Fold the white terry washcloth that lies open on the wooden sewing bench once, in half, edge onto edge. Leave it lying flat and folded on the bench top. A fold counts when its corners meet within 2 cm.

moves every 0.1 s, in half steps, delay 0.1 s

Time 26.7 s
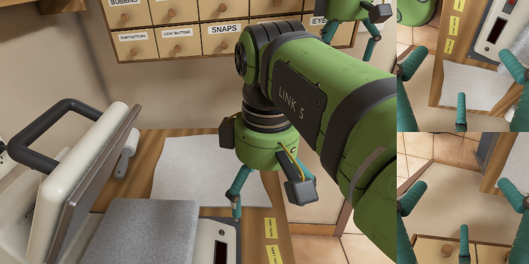C534 R574554387500600500421500439102e639514409 L517581316500600500421500439102e533526248

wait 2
L498502499500498500500
L496502499502492499500
L493506496502486499500
L489508495505480497500e500524492
L485512495506476495500
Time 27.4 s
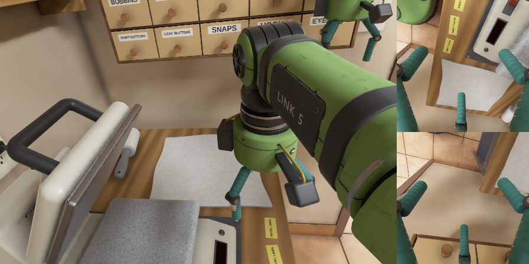C534 R574554387500600500421500439102e639514409 L517581316501600501424501435102e533529247

L484516497506470493500
L483520501507466492500e499536496
L484524506507462492500e496546499
L484526510507460490500e494554507
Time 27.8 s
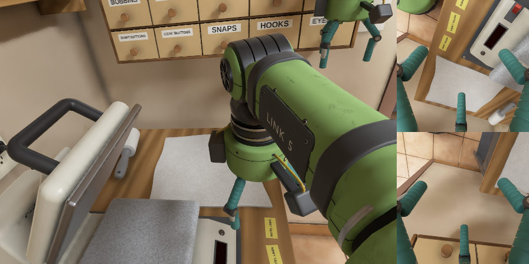C534 R574555387500600500421500439102e639514409 L514584316504600505436507423102e533534246

Re500500500 L487528517505458489500e490558512
L488530526506458487500e487560521
L490530539504460487500e483558530
L494530548502462488500e479556542
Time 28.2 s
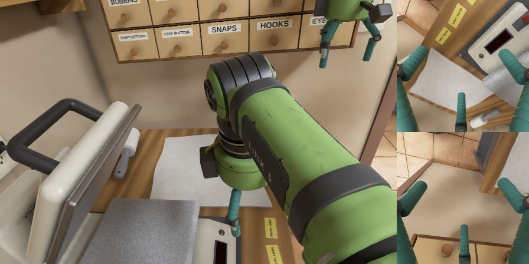C534 R574554387500600500421500439102e639514409 L512588319509599510455513411102e532543249

L497528558499464489500e476550551
L499522566498466491500e476542560
L499514573498468493500e473532567
L500508575495470496500e474522574
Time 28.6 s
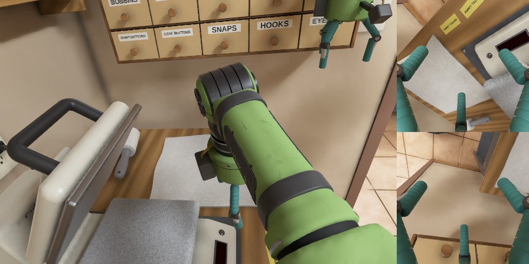C534 R574554387500600500421500439102e639514409 L512592328513599511473514405102e528550257

L500500577494474500500e474512578
L498492577491476503500e474500578
L498486575490478505500e476488579
L496480570491478510500e479482575
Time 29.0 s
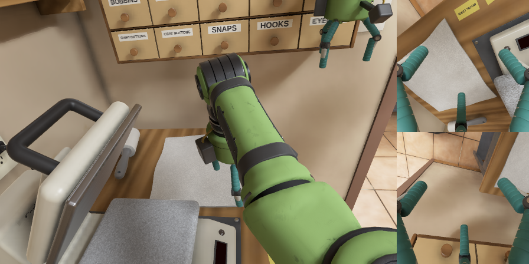C534 R574555387500600500421500439102e639514409 L512592340511599509487510401102e524551269

L495474563490480512500e483472570
L493472557492482514500e487470565
L494470548491484516500e490468560
L492470541491484516500e493470550
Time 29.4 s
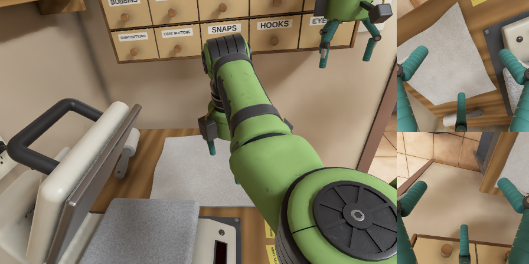C534 R574554387500600500421500439102e639514409 L511587349503600504497504400102e522547279

L492472533493486515500e495470544
L492476527494488513500e496474532
L492480519497492510500e498480527
L494486513498494508500e499486518
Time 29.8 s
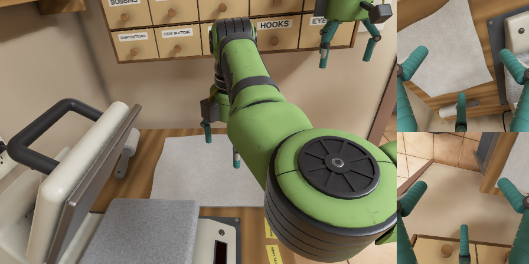C534 R574555387500600500421500439102e639514409 L510584353497600501503501400102e521543286

hold
hold
hold
hold
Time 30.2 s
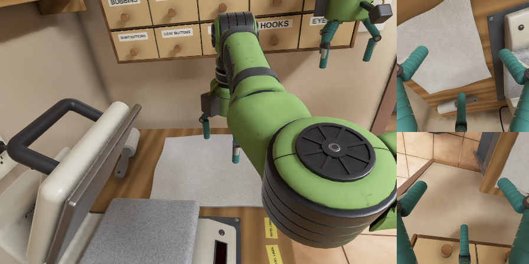C534 R574554387500600500421500439102e639514409 L509583354495600500505500400102e521542287

R486508490499502502500 L489502501500498500500
R473516477499504504496 L478504504500494500496
R458526464496506505500 L463506505502488501500
R448530459496508507493 L457508506502486501496
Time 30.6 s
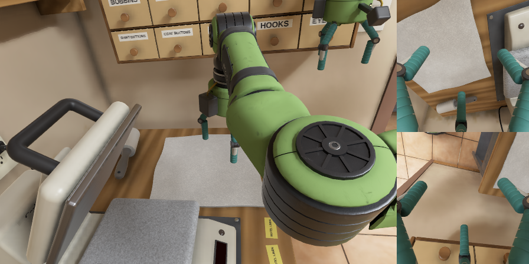C534 R571557384498600499419498441096e636515407 L506583355495600500508501400096e521542287

R442534455495510509500 L450510506501482502500
R440536450495510511497 L448510507501482502496
R438540448497512511500 L444510506499480502500
R435542445496512513496 L442512505501480502497
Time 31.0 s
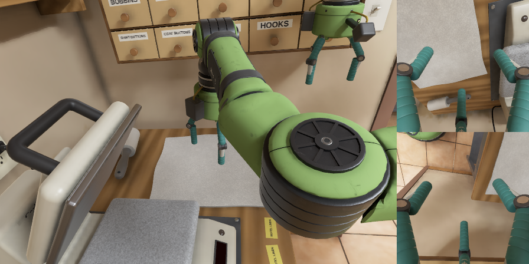C534 R561562377493600497416493446089e630518403 L498585356494600500518501402089e521543290

R433548444494512513500 L441514503501478502500
R433550444494512513496 L441516503501476502496
R435552447493514515500 L443518504501476502500
R435554447493514515497 L444520504501476504496
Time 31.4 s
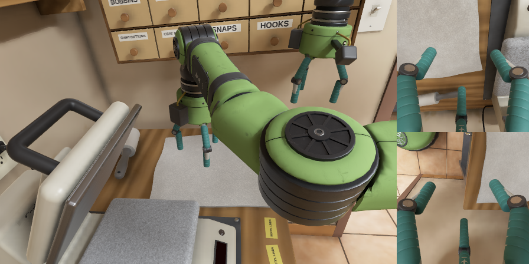C534 R552569369487599495414487451084e624522398 L490587356493600500528502404084e521543293

R435556451493514515500 L448522501501476504500
R437556452493514515496 L450524500501474504497
R440558455493514515500 L451526496501474502500
R444558456493514515496 L453526496501474502496
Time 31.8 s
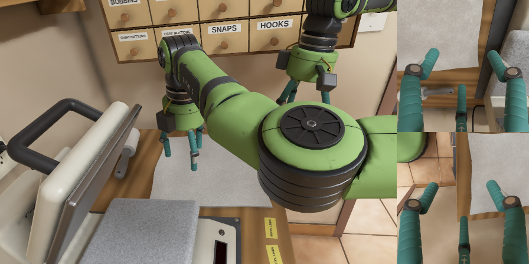C534 R543577362480598493412479458076e619527392 L482591356492600499540503409077e522544297

R449556460493514515500 L457528496501474502500
R453556463493514515497 L462528495501474504496
R458554466493514515500 L466530494501476504500
R461554469493514515496 L469530493501476504497
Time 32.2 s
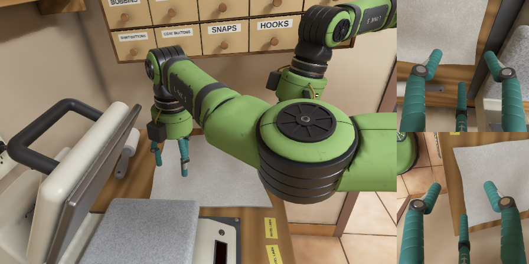C534 R535586356472596491411471466069e615533388 L476595356491600498552504415068e522545300

R464554473493514515500 L471530491501476502500
R468552476494514513500 L475530492501476502497
R471550479494512513497 L480530492501478502500
R476548482497512511495 L484530491501480502500
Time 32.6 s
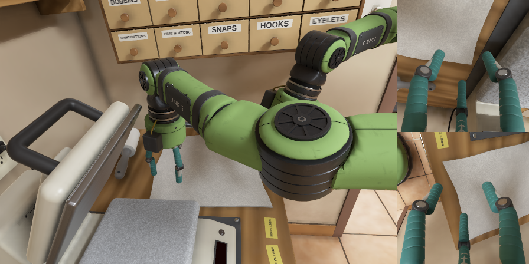C534 R529595351464593491411463474060e614538386 L472600354490599498564505423062e523547302

R479544485497510511500 L486530490501482502500
R483542488497510510500 L488528490499482502496
R486538490495508509500 L490526491499484502500
R490534493496508507500 L493522494499486502500
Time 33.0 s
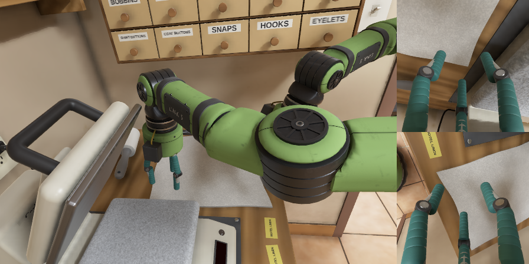C534 R527601350460591491411459479060e613542385 L470604353489599497570505429058e523548303

R493522496 L495516494
R497512497499504504503
R499506498499502502503
R500502500499500502503
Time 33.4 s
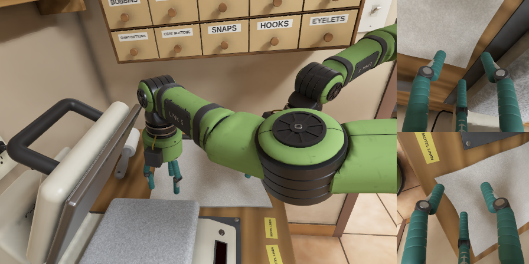C534 R526604349457590491412456481060e613544384 L469606352488599496572506431058e523549303

R500500500500500500503
R500500500500500500503
R500500500500500500503
R500500500500500500495
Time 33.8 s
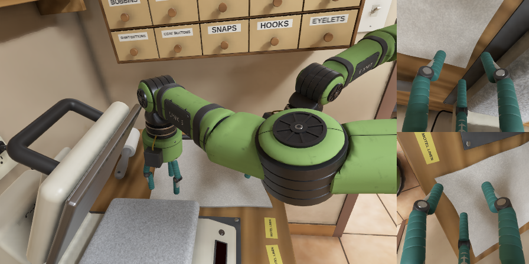C534 R526604349457590491412456482063e613544385 L469606352488599496572506431058e523549303

hold
hold
R500500500500500500492 L499500502500500500492
R500504500 L498504501
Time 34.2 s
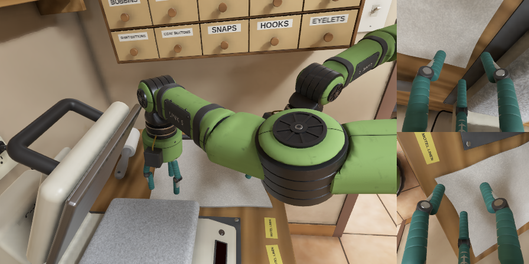C534 R526604349457590491412456481050e613544385 L469606352488599496572506431056e523549303

R500510500 L497510503
R500514500 L495514503
R500516500 L495516503
R500514500 L496516501
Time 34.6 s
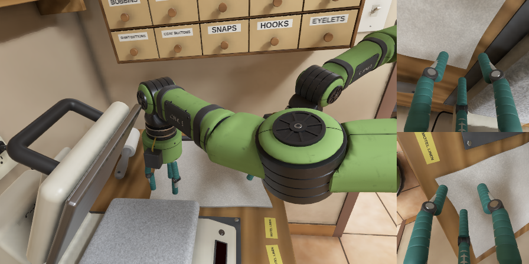C534 R526606349457590491412456481050e613545384 L469608353488599496572506431050e524550304

R500516500 L496514501
R501516498 L496514501
R499516498 L496514501
R498516499 L495516503
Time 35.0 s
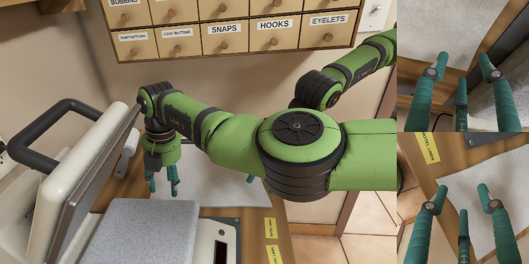C534 R526608349457590491412456481050e613546384 L468610353488599496572506431050e524551305

R498516499 L495516503
R500516500 L493516502
R500516500499500502500 L493514502
R500516500 L494514500
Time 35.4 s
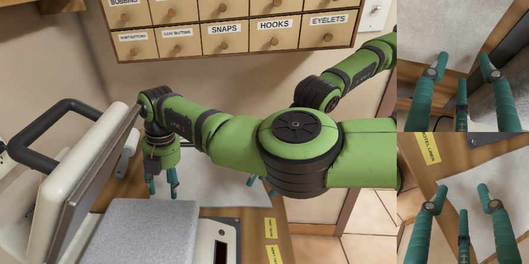C534 R526610349457590491412456481050e613547384 L467612353488599496572506431050e525551307

R500516500 L495514503
R500516500 L495516503
R500516500 L495516503502498501500
R498516499 L495516503
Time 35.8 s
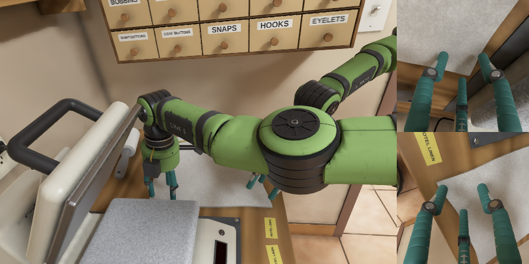C534 R526613349456590491412455482050e613549383 L466614353488599496572506431050e526552310

R498516499 L496514501
L496512501500500500500
hold
hold
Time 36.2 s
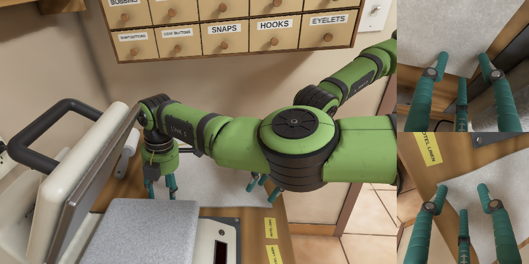C534 R526615349456590491412455482050e613550383 L466616353489599497573506432050e526553311

hold
hold
hold
R500502500 L500502500
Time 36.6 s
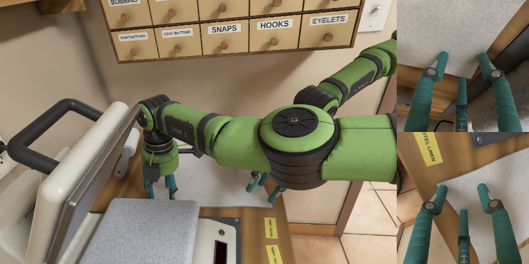C534 R526615349456590491412455482050e613550383 L466616353488599497573506432050e526553311

R498504499 L500504500
R498506499 L500508500
R496506499 L500510500
R496506499 L500510500
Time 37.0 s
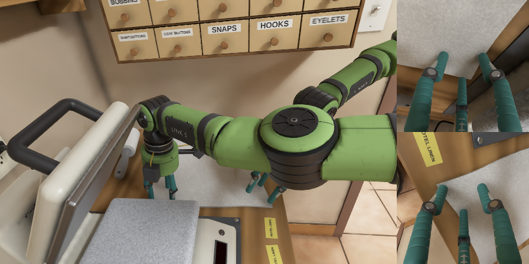C534 R525616349456590491412455482050e613551382 L466618353488599497573506432050e526553312

R496506501 L500510500
R496508499 L498510499
R496508499 L498510499
L498510499
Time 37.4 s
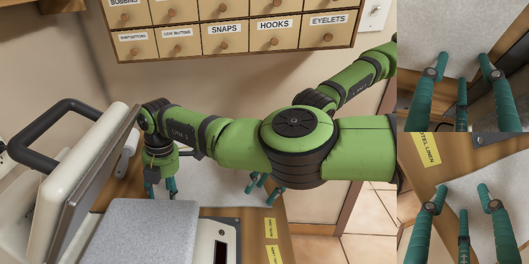C534 R525616349456590491412455482050e613551381 L466619353489599497573506432050e527554313

R496506499 L498510499
R496508501
R496508501 L498508499
R496508501
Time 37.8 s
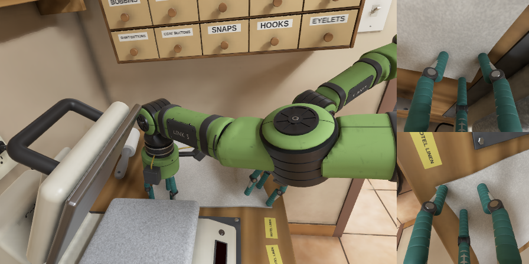C534 R525617349456589491412455481050e612552381 L466619353488599497573506432050e527554313

hold
hold
hold
R498506501
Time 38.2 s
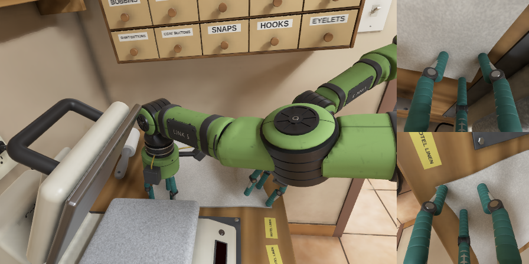C534 R525617349456590491412455481050e612552380 L466619353488599497573506432050e527554313

hold
L498510499
R498508501
hold
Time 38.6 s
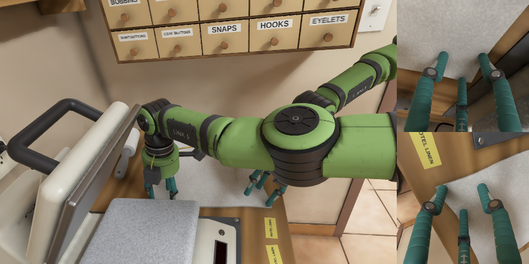C534 R525617349456589491412455481050e612552380 L466619353488599497573506432050e527554313

R497508503
R498508501500500500496 L498510501500500500496
hold
R498510501 L498512501
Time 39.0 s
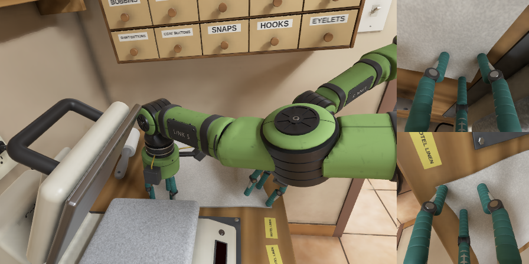C534 R525617349456589491413455481046e612552380 L466619353488599497573506432046e527554313

L498512501
R498510499498500499496 L498510501500500500496
L499510502
L498512499
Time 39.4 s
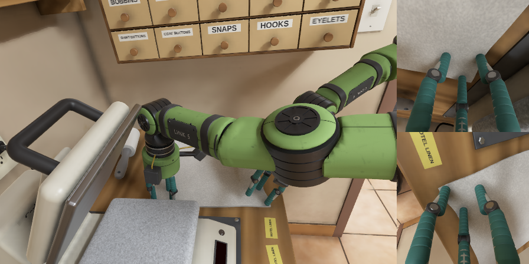C534 R525617349456589491413455481042e612552381 L466619354488599497573506432043e527554313

R498510501
R499510502501500498496 L498512499500500500495
L500512500
hold
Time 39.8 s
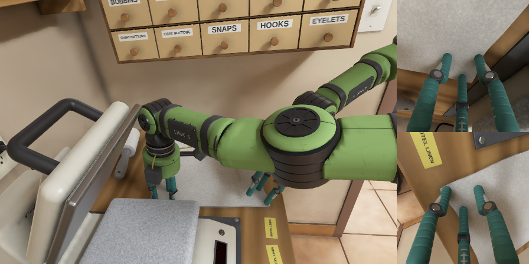C534 R525617349456589491413455481038e612552381 L466619354488599497573507432038e527554313

hold
R500512500498500499496 L498510501500500500496
L499510502
hold
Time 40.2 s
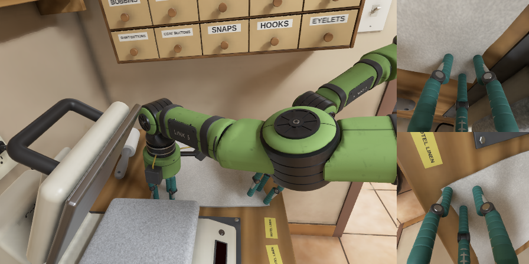C534 R525618349456589491413455481035e613552381 L466619354488599497573507432034e527554312

R500510500 L498512499
R500510500501500498496 L498512499498500499496
R500512500
R499512502 L498510501
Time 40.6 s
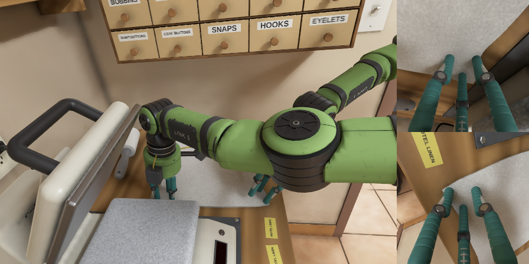C534 R525618349456589491413455481031e613552381 L467619354488599497573506432031e527554312

L498510501500500500500
R501512502499500498496 L498510499500500500496
L500512500
hold
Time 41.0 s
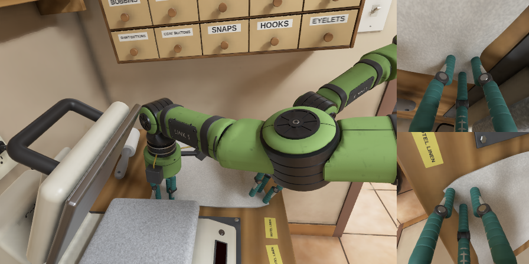C534 R525618349456589491413455481027e613552381 L467619354488599497573506432027e527554312

hold
R502512501500500500496 L500510500500500500496
hold
R501512502
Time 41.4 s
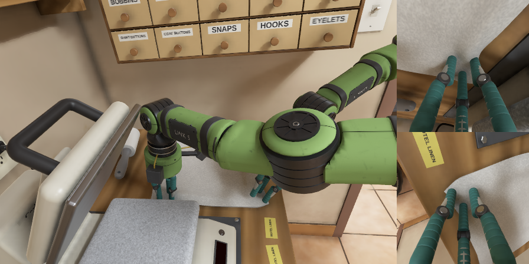C534 R525618349455589491413454481023e613552382 L467619354488599497573507431024e526555311

hold
R501512502501500498496 L498512499500500500495
L500512500
R501512504
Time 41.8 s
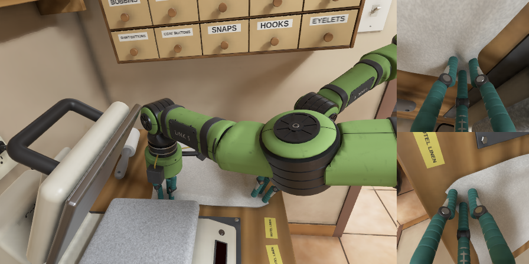C534 R526618349455589491413454481019e613552382 L467619354488599497572507431019e526555310

hold
R501512504501500496496 L498510501499498498496
L499510502
R501514504 L498510501
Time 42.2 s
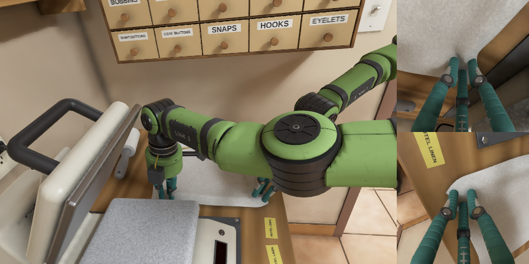C534 R526618349456589491413455481016e613552382 L468619354489599497573506432016e526555311

R503514505501500498500 L498512501500500500500
R503514505501500498495 L498510501500500500495
L499510502
R503514505
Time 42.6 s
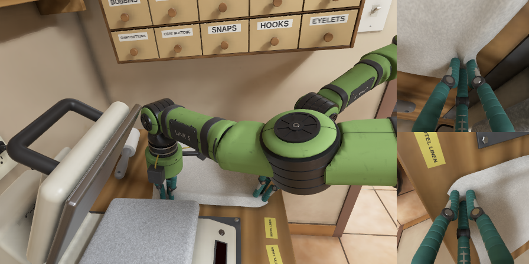C534 R526618348455589490413454482012e613553382 L468619354489599497573506432012e526555311

L498512501
R503514505501500496496 L498512499500500500496
hold
R503514505 L498510499
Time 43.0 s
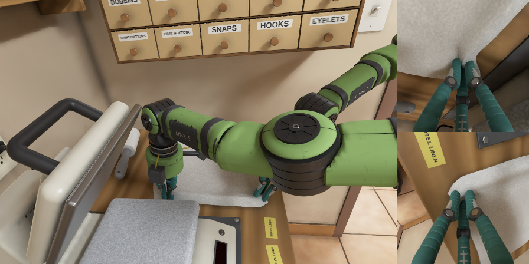C534 R526618349455589490413454482010e613553382 L468619354489599497573506432008e526555310

hold
R503514505502500499496 L498510499498500501497
R503514505502500499504
R503514505502500499490
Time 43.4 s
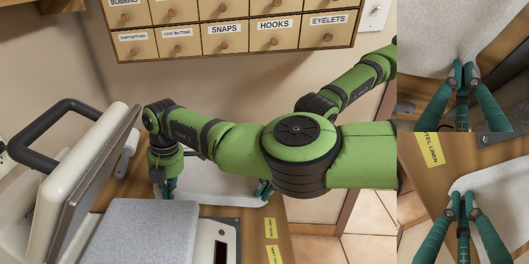C534 R526618349455589490413454482009e613553383 L468619354489599497573506431005e526555310

R503514505501500496500 L494510500500500500500
hold
L494510500500500500490
hold
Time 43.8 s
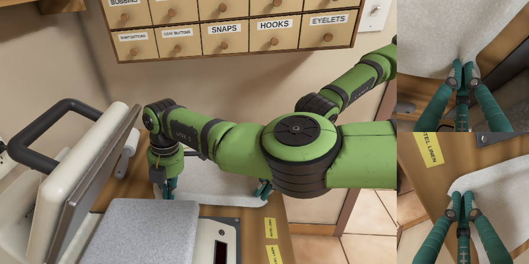C534 R526618349455589490413454482007e613552383 L468619354489599497572506431005e526555310

hold
R503516503
hold
hold
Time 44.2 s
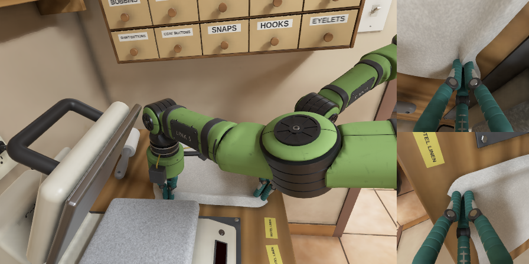C534 R526618349455589490413454482007e613553382 L468619354489599497572506431005e526555310

hold
hold
hold
R505510504 L496504501
